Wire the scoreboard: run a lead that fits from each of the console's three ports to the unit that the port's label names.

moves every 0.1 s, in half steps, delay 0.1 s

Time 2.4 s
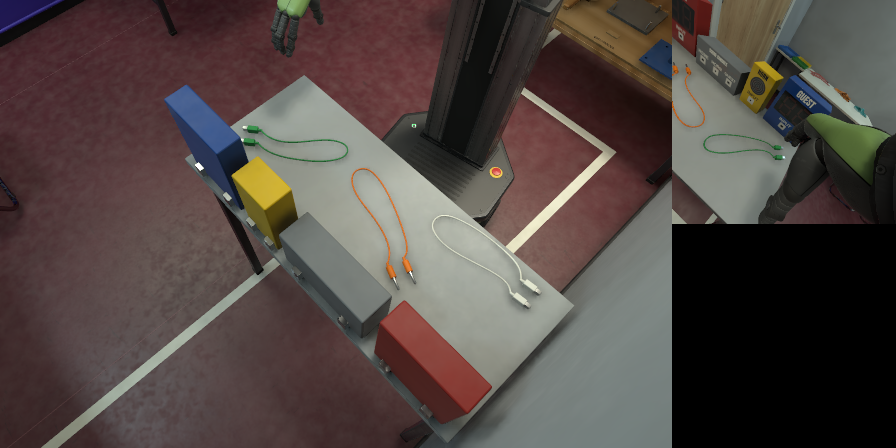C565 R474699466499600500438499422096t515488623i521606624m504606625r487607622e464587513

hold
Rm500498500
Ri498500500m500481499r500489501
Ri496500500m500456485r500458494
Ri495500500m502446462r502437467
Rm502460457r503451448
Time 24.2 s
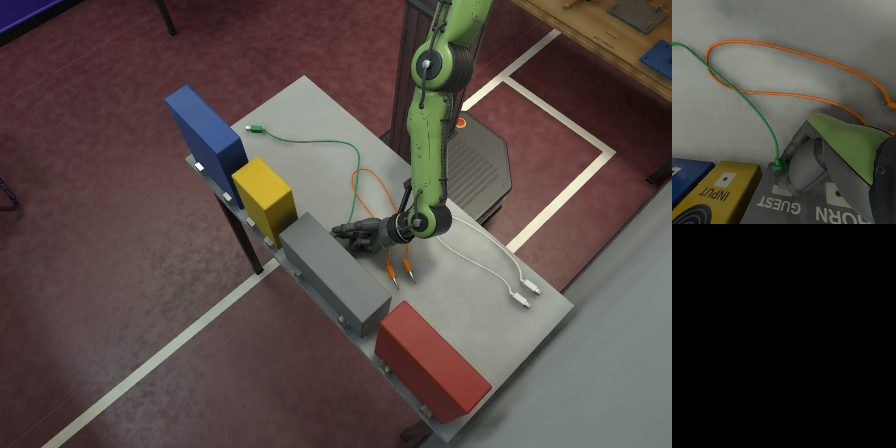C565 R490745365401512507513599506002t516534623i516557625m506545563r490543556e540671413

R495500496501498498500
R495500496
R495500496498500499500
R495498496
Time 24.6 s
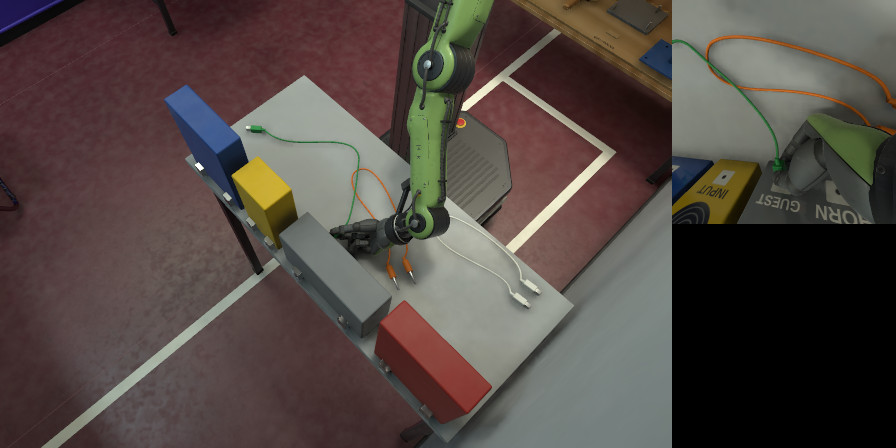C565 R489745364401513506513599507002t516534623i516557625m506545563r490543556e541671412

R495498496
R495498493
R495498493501498498500t499512496
Rt499515495i503483494
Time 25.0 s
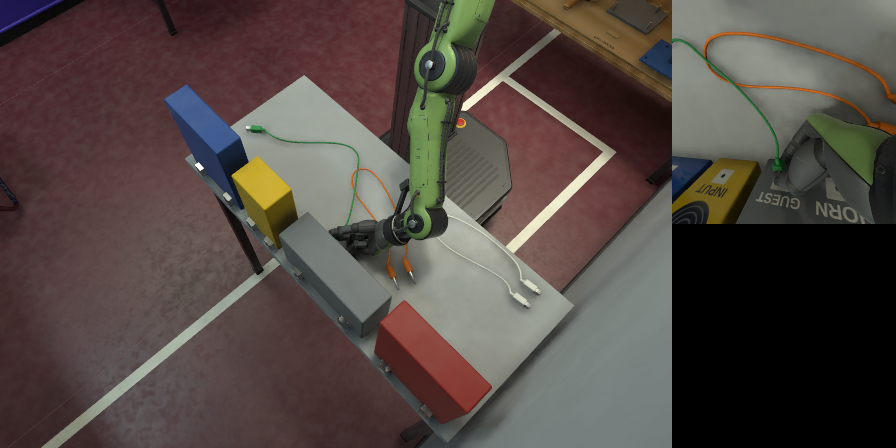C565 R488745363401514506514599506002t517534623i516557625m506545563r490543556e542670411

R497500497500500500500t500518494i504480492
Rt500521492i504477490
Rt500524490i501475488
R499500502500500500500t500528488i499473486
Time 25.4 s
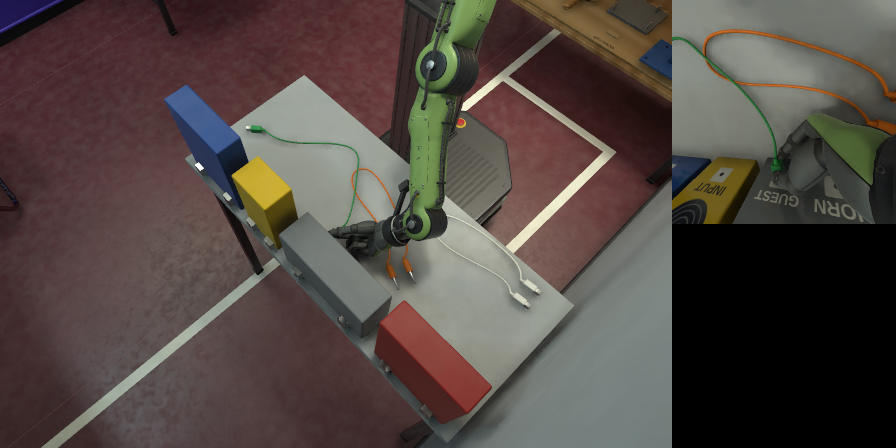C565 R488745363401514506514599506002t518533624i522556626m506545563r490543556e542669410

R498500499t501529487i502472485
R497502495t502528488
R494502492498498499500
R492500491498498499500
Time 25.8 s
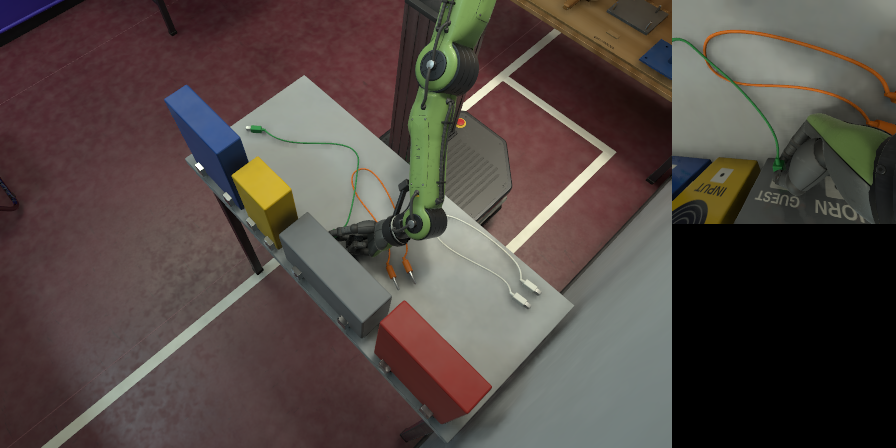C565 R488745363401514506515599506002t516534623i517556626m506545563r490543556e542669410

R491500492
R489500491500498497500
R488500490
R488500490498498499500
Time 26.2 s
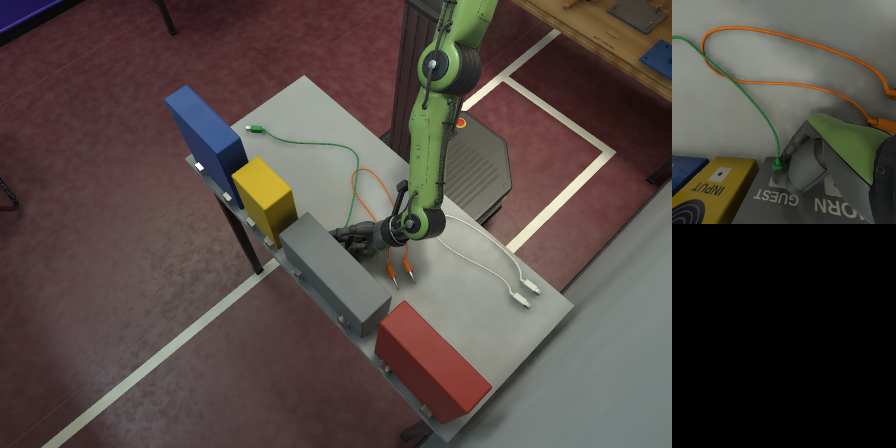C565 R487745362401515505516599505002t517534623i517556625m506545563r490543556e543669409

R486498488
R483498486498496499500
hold
R488500490498498499500
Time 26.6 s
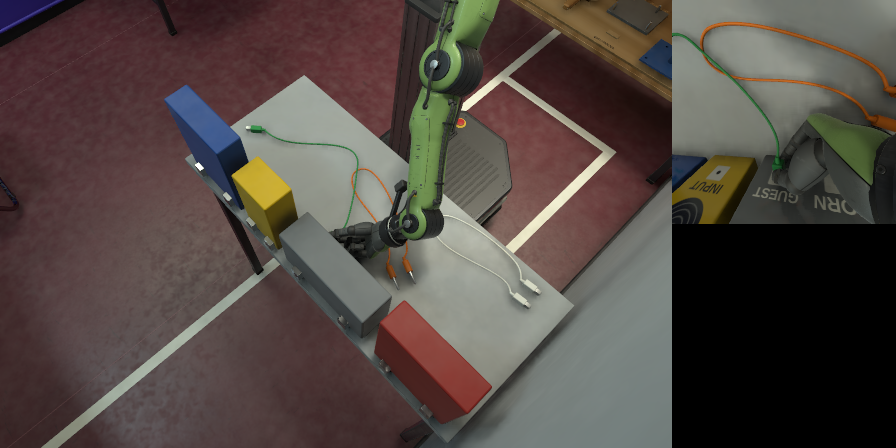C565 R486745361401516504516599505001t518534623i517557626m506545563r490543556e543668408

hold
Rt499528488
hold
R491500492
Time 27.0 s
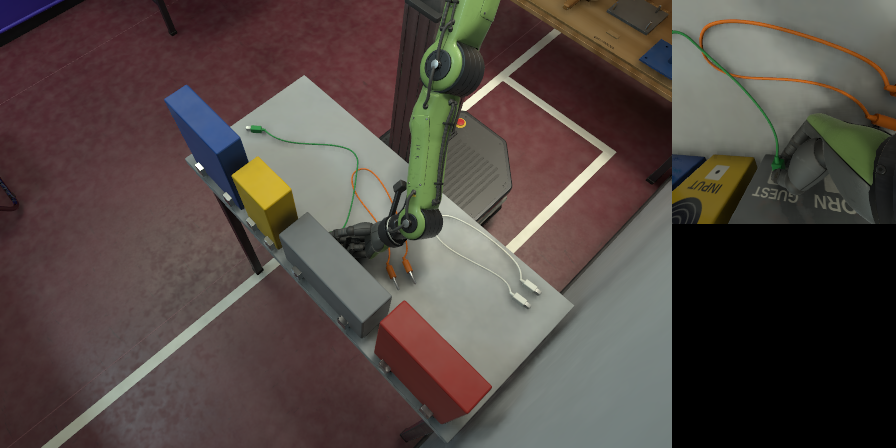C565 R486745361401516504517599505001t519534623i517556625m506545563r490543556e543668408

R497500495500500500500
R498500496502500501500t499514495i502485494
Rt501500500i500499500
R498500496t500499500i500501500
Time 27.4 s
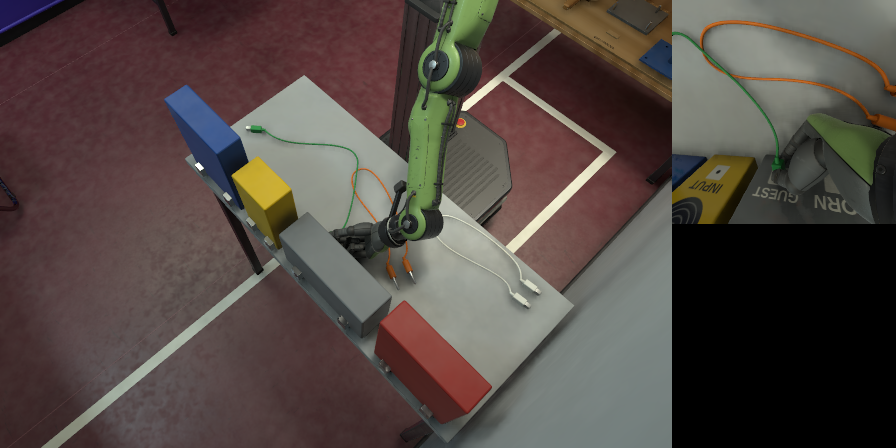C565 R486745361401516504516599505002t518534623i517557626m506545563r490543556e543668408

Rt500498500i500502500
Rt499497500i499503500
Rt498492500i499509499m500500502r500499502
Rt497492500m500497504r500498506
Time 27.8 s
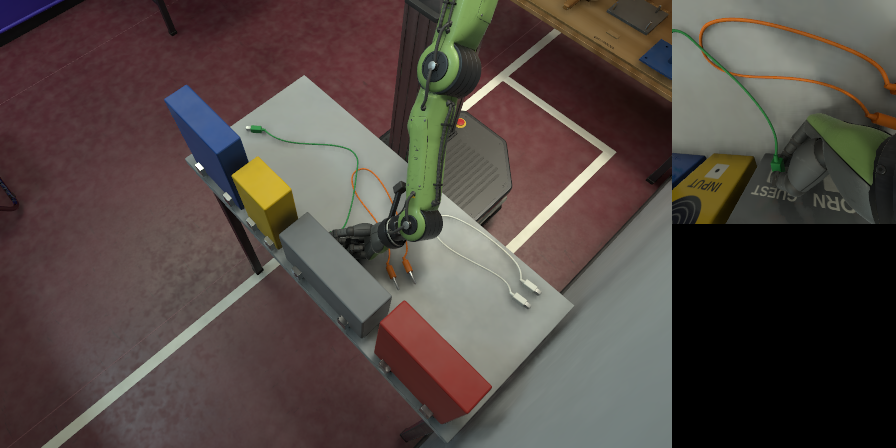C565 R486745361401516504516599505007t519530624i517561626m506545563r490543556e542668408

Rt498497501i499506500m500500505r500498508
Rt498500500m500500506r500498506
Rt498501500m500500506r500499504
R508498499499500502500t498501500i499500500m500500502
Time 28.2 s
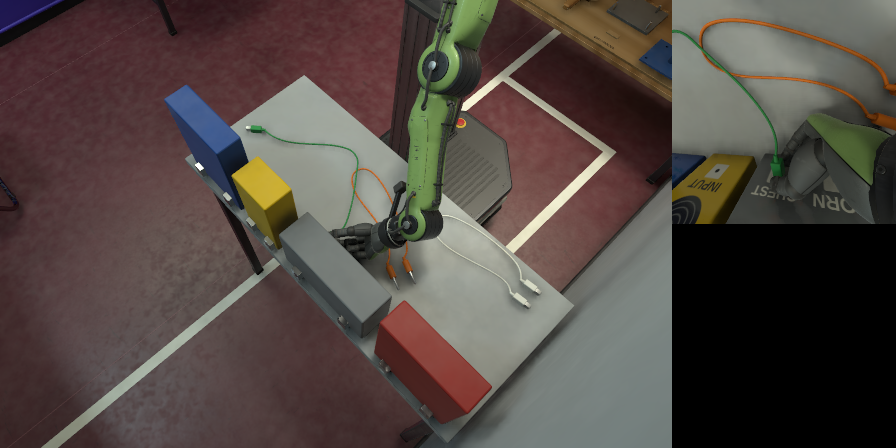C565 R486745361401516504516599505016t516525624i516568626m506544569r490540564e543668408

R525496498m500500502r500500502
R540492500500500503500m500500502
R543488499m500500502
R544486501t500499500m500500502
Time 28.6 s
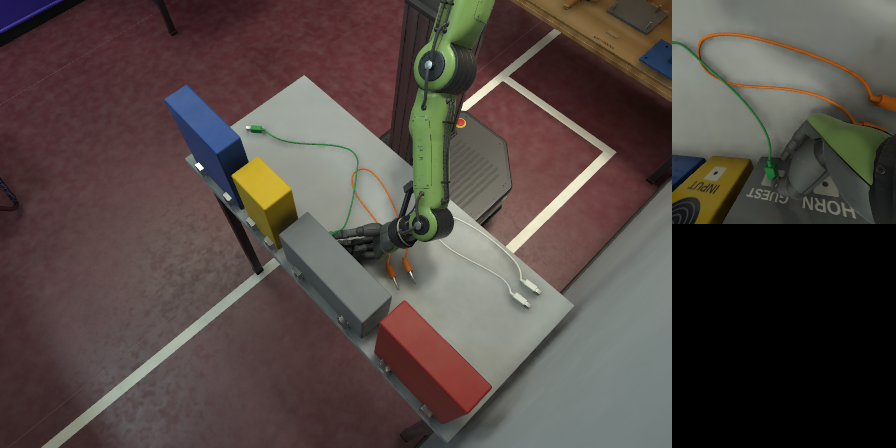C565 R492744360401515503515599505015t515526624i515569626m506543572r490540566e541670411

R546486502
R544482485488498498500
R539472454470494495500
R540468434455490491500
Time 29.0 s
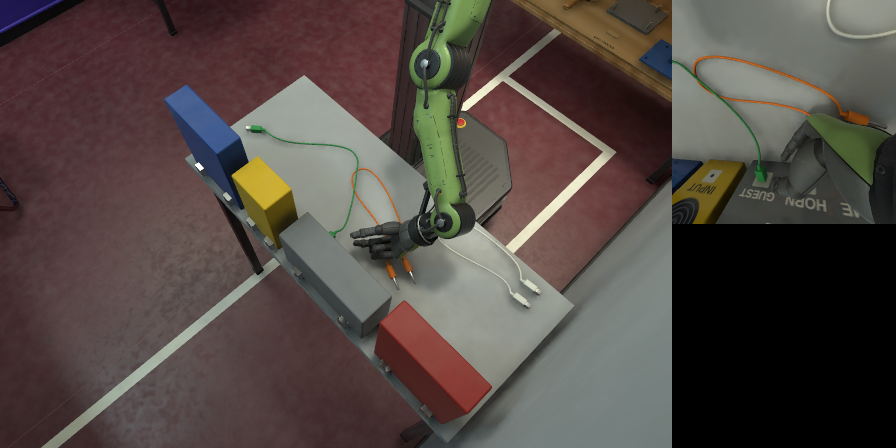C565 R502741358401515501515599499016t515525624i515569626m506543574r490540566e540672414

R551474436452488486500
R565486451457488479500
R581496463459486474500
R590504474462484471500
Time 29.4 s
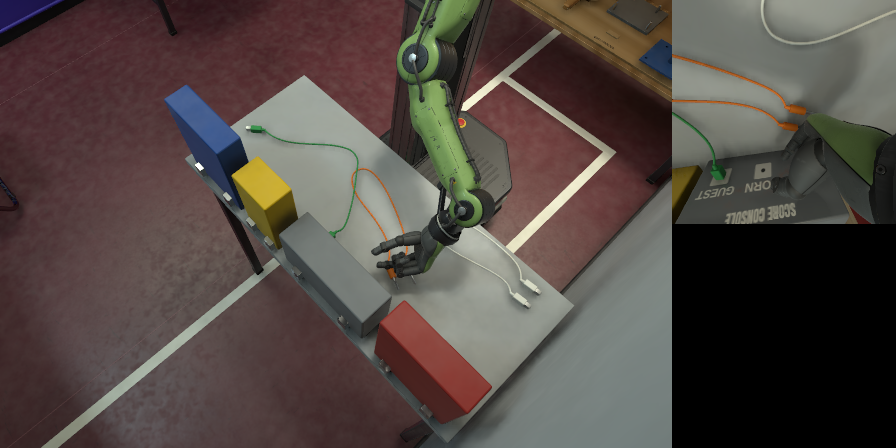C565 R514736345404526487529590469016t515525624i515569626m506543574r490540566e534672418

R595506484466484466500
R599508492469484463500
R602508500471484460500
R604506507475484458500
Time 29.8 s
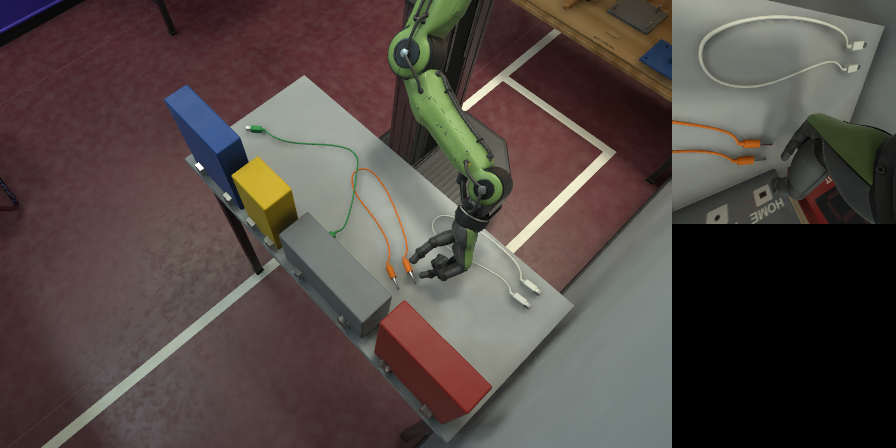C565 R535738341416543467554570453016t515525624i515569626m506543574r490540566e531674424

R603504511478486458500
R601500517479486456500
R600494522482486453500
R594488525482486453500
